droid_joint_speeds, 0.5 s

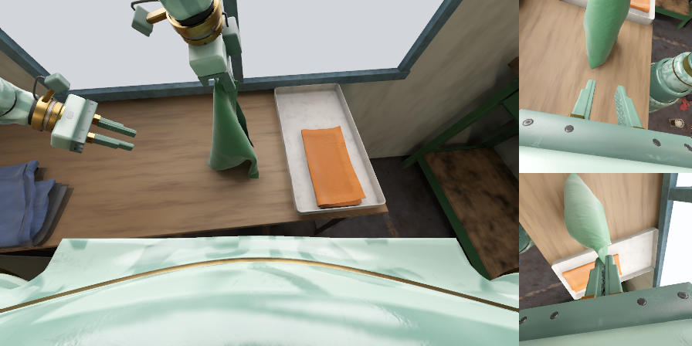R joints 132 -9 -118 87 139 -84 12, 443 61 1129, 27 -15 -95, 96 11 25, 2. L joints 98 83 -113 105 151 -65 -67, 395 322 1005, 8 -71 -70, -99 -11 0, 30. Torso joints 379. Base. Head 0 64. Camera 114 0 1395, 44 0 -90, 0 -100 0

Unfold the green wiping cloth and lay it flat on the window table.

[-0.17, 0.05, 0.11, -0.06, -0.08, -0.16, 0.07, 0.98, -0.19, -0.14, -0.07, -0.17, 0.08, 0.16, -0.28, 0.73, 0.069, 0.000, 0.000, 0.000, 0.00, 0.00]
